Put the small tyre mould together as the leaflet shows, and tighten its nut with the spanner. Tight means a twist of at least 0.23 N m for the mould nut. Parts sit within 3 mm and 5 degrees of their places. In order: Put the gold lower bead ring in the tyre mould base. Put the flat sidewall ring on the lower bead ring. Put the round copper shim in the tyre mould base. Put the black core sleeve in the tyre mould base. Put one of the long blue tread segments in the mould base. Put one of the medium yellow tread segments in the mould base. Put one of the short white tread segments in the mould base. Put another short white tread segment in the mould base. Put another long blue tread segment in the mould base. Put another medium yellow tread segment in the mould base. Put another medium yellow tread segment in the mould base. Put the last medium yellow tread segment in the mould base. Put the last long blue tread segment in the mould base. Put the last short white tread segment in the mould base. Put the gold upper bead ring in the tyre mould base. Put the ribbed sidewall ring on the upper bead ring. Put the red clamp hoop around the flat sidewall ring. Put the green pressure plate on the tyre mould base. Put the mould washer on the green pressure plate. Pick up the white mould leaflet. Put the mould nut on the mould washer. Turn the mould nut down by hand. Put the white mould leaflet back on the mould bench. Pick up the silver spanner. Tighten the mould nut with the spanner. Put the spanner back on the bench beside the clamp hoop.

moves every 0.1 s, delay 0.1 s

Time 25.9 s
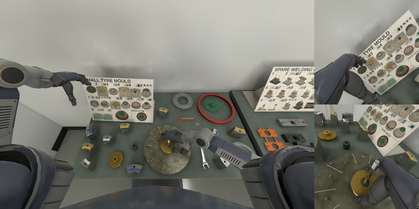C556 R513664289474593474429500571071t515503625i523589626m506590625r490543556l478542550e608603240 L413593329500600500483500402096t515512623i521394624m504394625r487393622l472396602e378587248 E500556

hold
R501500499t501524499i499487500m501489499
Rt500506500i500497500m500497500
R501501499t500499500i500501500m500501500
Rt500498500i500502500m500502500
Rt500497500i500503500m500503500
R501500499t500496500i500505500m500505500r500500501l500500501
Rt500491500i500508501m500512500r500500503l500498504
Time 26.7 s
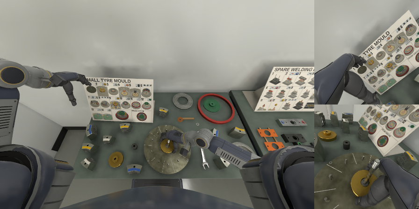C556 R513664289474593474429500571081t515498624i524594626m506594625r490543556l478542551e608603240 L413593329500600500483500402096t515512623i521394624m504394625r487393622l472396602e379587248 E500556

Rm500513500r500499504l501497504
Ri500504499m501510499r500498506l501499503
Rm501504499r500499504l500500502
Rt500501500m500498500r500501503l500500502
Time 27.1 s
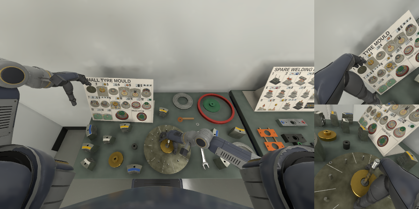C556 R514664289474593474429500571096t515491624i524599627m506607625r490541562l478540555e608603240 L413593329500600500483500402096t515512623i521394624m504394625r487393622l472396602e379587248 E500556

Rm500496501r500500502
R500499499r500500502l501500502
Rm500498500
R501495501r500500502l500500502
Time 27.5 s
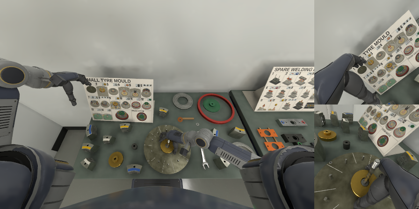C556 R513664289475593474429500571094t516492624i524598627m506603626r490541564l479540557e608603240 L413593329500600500483500402096t515512623i521394624m504394625r487393622l472396602e379587248 E500556

R502484504r500499501
R504473509501501499500r500499501
R507467515504504496500l501500501e499503499
R510463522508507492500e494508500
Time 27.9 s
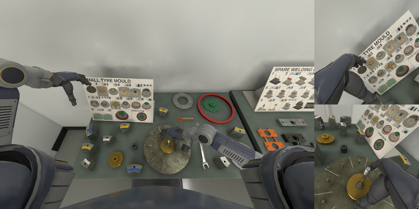C556 R515655292476594476430500572093t516492624i524598627m506602625r490540566l478539559e609602241 L413593329500600500483500402096t515512623i521394624m504394625r487393622l472396602e379587248 E500556

R512459530509509490500
R513457534509509489500
R514457536509509488500
R514461535509509488500
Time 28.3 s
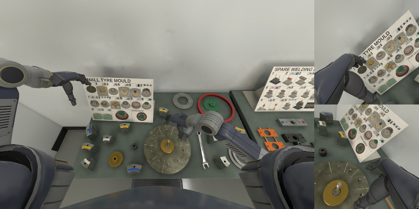C556 R521637307488599491440500580093t515492624i523598627m506602625r490540566l479539559e606605246 L413592329500600500483500402096t515512623i521394624m504394625r487393622l472396602e378587248 E500556

R511471529507507491500
R508482520504505494500
R504492509
R501498502
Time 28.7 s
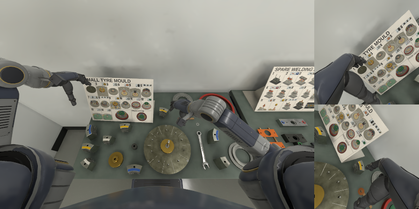C556 R525626318500600500449500586093t515492624i523598627m506602625r490540566l479539559e603605260 L413592329500600500483500402096t515512623i521394624m504394625r487393622l472396602e379587248 E500556

R501499499
hold
hold
Li499500500m500510500r500504501
Li497500500m500534493r500524499l501512505
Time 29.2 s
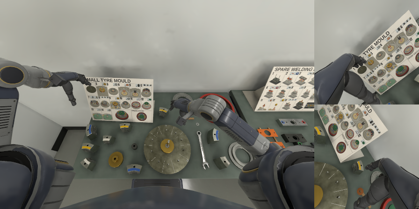C556 R526626319500600500448500586093t515492624i523598627m506602625r490540566l479539559e603605261 L413592329500600500483500402096t515512623i521394624m504394625r487393622l472396602e378587248 E500556

Li495500500m501554471r501558481l504543504
Li495500500m502547457r502558455l507562480
Lm502524463r502535452l505548456
Lr501509470l502519458
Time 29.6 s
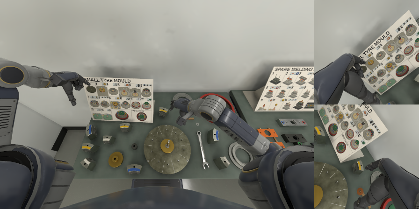C556 R526626319500600500448500586093t515492624i523598627m506602625r490540566l479539559e603605261 L413592329500600500483500402073t515512623i516395624m505453589r489458589l478454594e379587248 E500556

Lm500502493l500501480
Lm500501495l501499495
Lr501500498l501500498
Lr501500498
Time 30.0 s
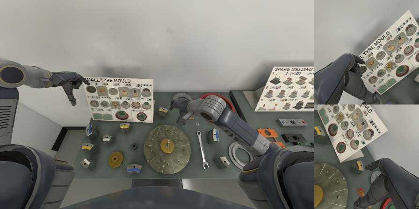C556 R525626319500600500448500586093t515492624i523598627m506602625r490540566l479539559e603605261 L413592329500600500483500402072t515512623i515395624m506457576r490461570l478461563e379587248 E500556

Lr500500498l500500498
Rm500498500 Lr500500498
Rt500498500i498506498m499481498
Rt500497500i495507498m498458484 Ll500499499
Rt500497499i493507497m499449461 Lr500499499
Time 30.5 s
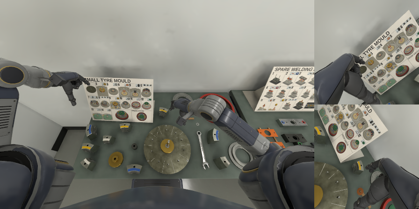C556 R525626319500600500448500586088t515490624i522599626m506589624r490540566l479539559e603605261 L413592329500600500483500402072t515512623i515395624m506457574r490461567l479461560e379587248 E500556

Ri494505498m501465459
Rm501486472
hold
Rm501499494
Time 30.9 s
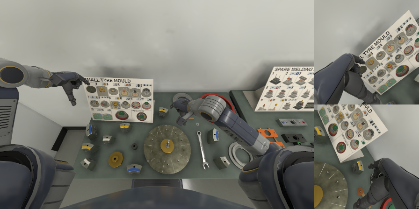C556 R525626319500600500448500586071t515489623i515606624m506544580r490540566l479539559e603605261 L413592329500600500483500402072t515512623i515395624m506457574r490460567l478461560e378587248 E500556

Rm500500495
Rm500500497
hold
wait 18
R511508512499504502500t500507501i500496501 L520501507500499499500t500496501i500507502
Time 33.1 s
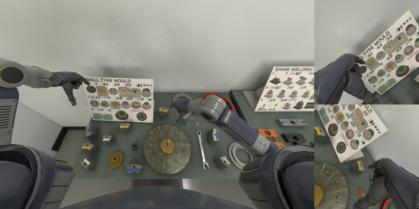C556 R525626319500600500448500586071t515488623i515606624m506544575r490540566l479539559e603605261 L413592329500600500483500402072t515512623i515395624m506457574r490460567l478461560e379587248 E500556

R521516527498508503500 L541503515500498497500
R529521535498510504500i500495501 L552504520499498497500t500496501e506494541
R532523539498511505500i500496501 L555504522499498497500t500495501i500504501r500500499e509492545
R532523540498511506500 L556504521500497496500t500488503i500511502m500500498r500500498l501500498e514493546
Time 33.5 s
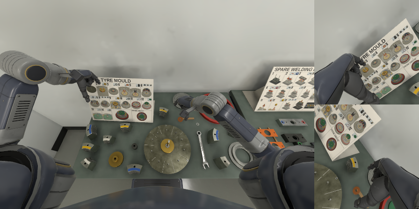C556 R535633331495600497459501591062t515495624i515600625m506544575r490540566l479539559e603606257 L431594336504600499485499401064t515508624i515401626m506457574r490460566l478461560e381585265 E500556

R532523540499511506500i500499500 L556504520500497496500t500496501i500503501m500499500r500500499l501500500e517495545
R532523539499512506500 L555504520500498496500t500491501i500508501m500500498r500500498l500500499e523496545
R531523539499512505500 L555504520500498496500t500484501i501515501m500500497r500500497l500500497e526496543
R531523539500511505500 L555504520501498496500t500475500i501524500l500500497e531496541
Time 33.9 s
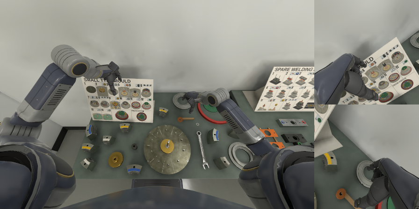C556 R547643347486599495474501596061t515495624i515598625m506544575r490540566l479539559e602607258 L453596344509600498488499401053t515500626i515408627m506456573r490460565l479461559e388583280 E500556

R531523539500511506500 L555504521501497496500t500511498i500487498m500500502r500500502l500500502e534496538
R531523539500513506500 L555504521500497495500m500500502r500500502l500500502e537496535
R529523536501513506500 L555505520500498496500m500500503r500500502l500500502e540496532
R522522528501509504500 L554505520501498496500r500500501l500500501e541495528
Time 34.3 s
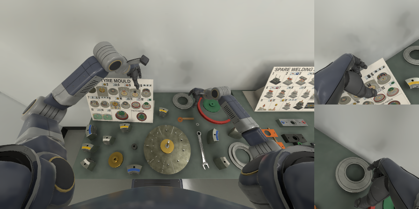C556 R560654365477597497491501600061t515495624i515598625m506544575r490540566l479539559e599606265 L477598354515599498492499400051t515498626i515407627m506457573r490460565l479461558e403581297 E500556

R515518519501504501500 L554504520501497496500i500499499e541495524
R507509509501502500500 L554504520500497496500e544495521
L553504520500498495500e545493518
L552508520501498495500
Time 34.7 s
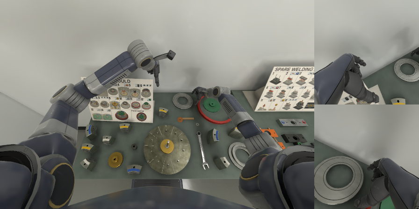C556 R568662374472596500500500600061t515495624i515598625m506544575r490540566l479539559e597605271 L506601365522598498496499400060t515505625i515402625m506457574r490460566l478461559e427577310 E500556

L549515519501497495500
L538525515
L526534510501499498500
R498499499 L513540506e512515495
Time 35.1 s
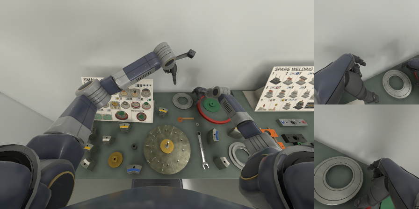C556 R568661374473596500501500600061t515495624i515598625m506544575r490540566l479539559e596605271 L526610372527596499499499400061t515505625i515402625m506457574r490460566l478461559e443579312 E500556

L503543502e504516494
L498544500e501519492
L498544499e502519492
L498544499e504517492
